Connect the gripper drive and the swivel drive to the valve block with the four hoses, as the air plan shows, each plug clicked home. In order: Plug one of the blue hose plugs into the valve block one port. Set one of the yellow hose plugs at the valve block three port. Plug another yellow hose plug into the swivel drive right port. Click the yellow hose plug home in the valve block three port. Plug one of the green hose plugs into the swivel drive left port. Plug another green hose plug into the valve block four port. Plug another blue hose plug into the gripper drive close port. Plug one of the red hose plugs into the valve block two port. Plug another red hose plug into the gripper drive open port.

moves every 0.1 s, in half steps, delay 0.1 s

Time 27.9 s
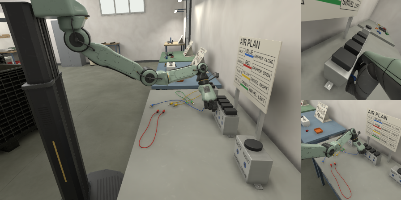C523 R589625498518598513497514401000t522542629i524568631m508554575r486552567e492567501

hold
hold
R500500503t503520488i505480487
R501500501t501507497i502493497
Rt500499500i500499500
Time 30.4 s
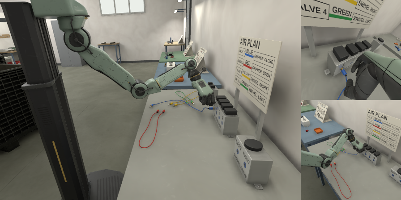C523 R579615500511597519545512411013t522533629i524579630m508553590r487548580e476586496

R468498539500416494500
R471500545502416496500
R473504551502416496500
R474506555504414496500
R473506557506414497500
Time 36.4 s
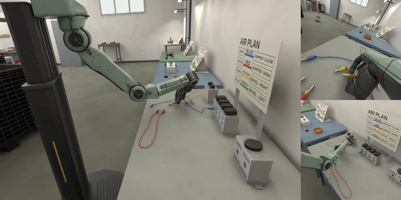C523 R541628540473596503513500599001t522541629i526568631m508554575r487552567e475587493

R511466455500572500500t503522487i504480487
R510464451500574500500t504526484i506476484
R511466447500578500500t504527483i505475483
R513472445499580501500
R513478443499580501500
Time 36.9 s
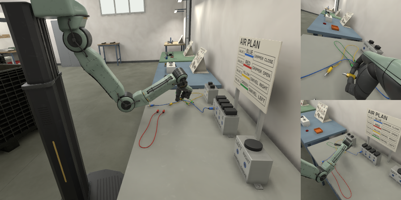C523 R545619528482596520575500566000t522542629i525568631m508554575r487552567e459599486

R513482440500580500500
R513486440500580500500
R513492440499580501500
R515496439497580500500
R516500437497580500500
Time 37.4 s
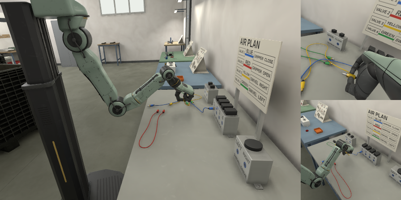C523 R549615511500596528600501496000t522542629i525568631m508554575r487552567e446605484

R516502437497582500500
R513502437497582500500
R512504438497580500500
R515504439497580500500
R516508440497582500500
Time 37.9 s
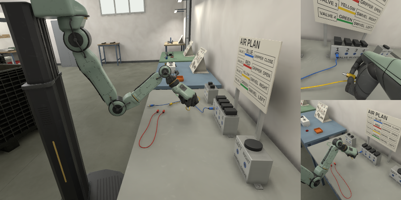C523 R553615494519596520569501427000t522542629i525568631m508554575r487552567e445605487

R515512441497582500500
R516516443497582500500
R519518446497578500500
R525524450497568500500
R535528458499558501500t503526483i505475482
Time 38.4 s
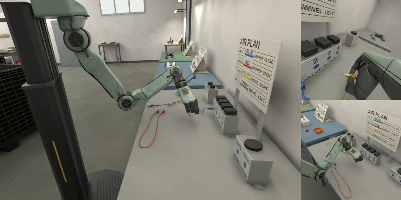C523 R559619477529596501500501400000t522542629i525568631m508554575r487552567e458599491

R540528470499540501500
R541524482499520501500
R527516492
R510504496500502500500
Rt502526484
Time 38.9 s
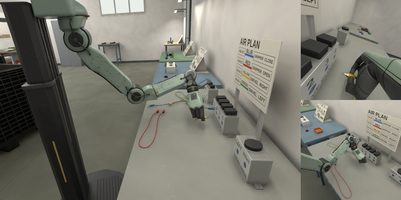C523 R568626471527596493475500403000t522542629i525568631m508554575r487552567e472590492

Rt501522488i504479486r500500499
Rt501518491i503482489m500501498r499501498
Rt501514493i503486492
Rt501512494i502487493m500500499
Ri498489493m500500501r500500501
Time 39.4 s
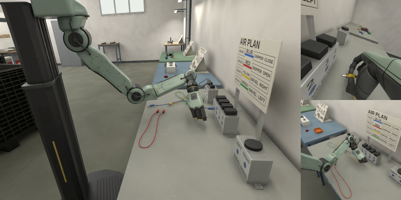C523 R568626470528596493474500403000t519542629i532566630m508555574r486553566e472589491

Rt504512494i495491495
Ri500488493m500500501r500499501
hold
hold
R496500501507506502500
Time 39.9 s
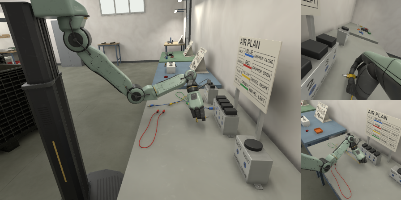C523 R568626470528596493474500403001t519541629i526568631m508555575r486552567e472589491

R489500502515512502500
R487498501520514504500t504514493i501487492m500499501
R487498501520516504500t504513494i501488493
R487498501518516502500t504516492i502485491
R487500501518514502500t504515492
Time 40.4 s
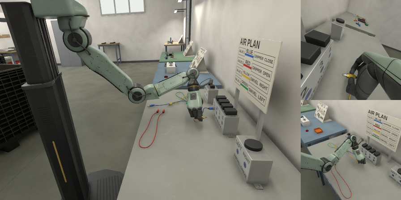C523 R564626471525597504463514408000t520541629i525568631m508554576r486552567e475588489

R492500500515510502500t503513494i502488493
R497500500t503514493i503486492
Rt503513494i503488493
Ri501488493
hold
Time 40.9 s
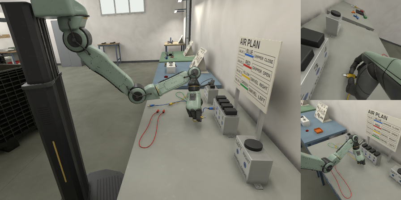C523 R563626472525596511457521412000t520541629i528568631m508554576r486552567e475587487

hold
hold
R511500498503500500500
R521500497
R526498496503500500500
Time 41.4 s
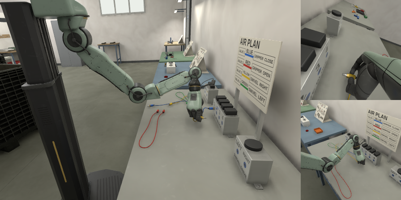C523 R565626472525596512457522412000t520541629i525568631m508554576r486552567e476587487

R524498497503498500500
R526498499504498499500
R526498499504500499500
R526498496503500500500t503514493i503486492
R526500496504500502500t503513494i503488493
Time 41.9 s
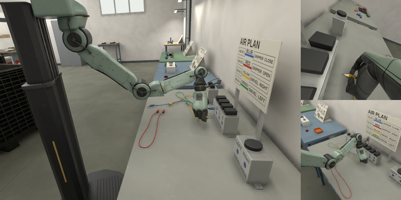C523 R572625471524596515458524413000t520541629i525568631m508554576r486552567e482581486

R526498496i501488493
R524496497503498500500t503514493i499487493
R520498498
R517500498501500499500t503513494i501488493
R514500498
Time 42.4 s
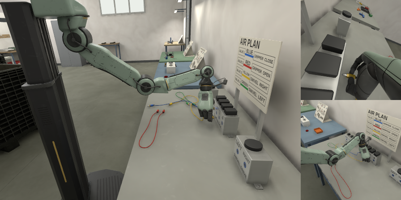C523 R578625470523596518458526413000t520541629i526568631m508554576r486552567e488574485

R513498499
R513500499
R510500499
R510498499
R513498499t503514493i503486492
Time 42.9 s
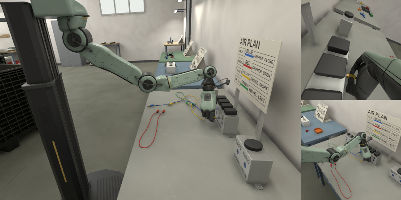C523 R581625470523596518458527413000t520541629i524568631m508554576r486552567e491571485

R514498498t504517491i504484490
R517500498t505519490i504481488
Rt506521488i504479486
Rt507523487i505477484
Rt508525485i506475482
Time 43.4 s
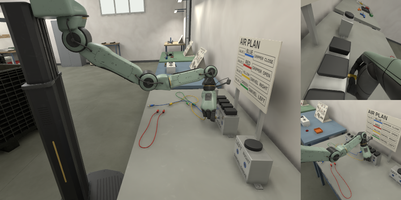C523 R582625470523596518458527413000t518542628i525568631m508554576r486552567e493568485

Ri505475482
hold
hold
R504500499
R494500500
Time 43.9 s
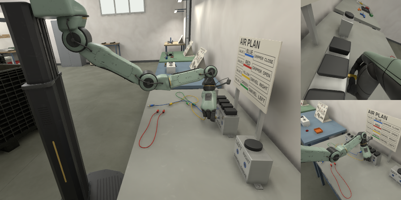C523 R582625470524595518458527413000t518543628i525568631m508554576r486552567e493569485

R487502501
R477502502
R461498505t507522488i505478485m500501499
R449500506t506518491i504482488m500501498r500501498
R444500507t505514494i503485491m500501498
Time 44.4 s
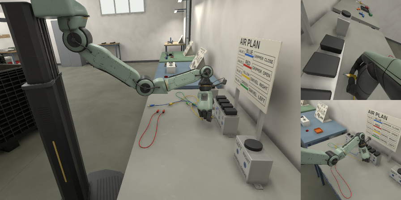C523 R576625470524595518458527413000t519542628i524568631m508554575r486552567e488575485

R446502505t505516493i503484490r500501499
R453502504t506519491i504482488m500500501r500500501
R470502503t506521489i504479486
Rt506524487i503477484
R500502500500500500500t506523487
